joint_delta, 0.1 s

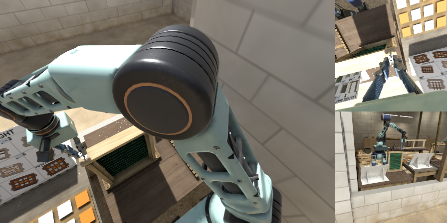R joints -31 30 10 87 -7 62 42, 455 331 431, 1 0 -100, -1 100 0, 14. Torso joints 454. Base. Camera 112 182 948, 50 -34 -79, -54 -84 1

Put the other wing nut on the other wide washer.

R499506499510499485502486 B500500500
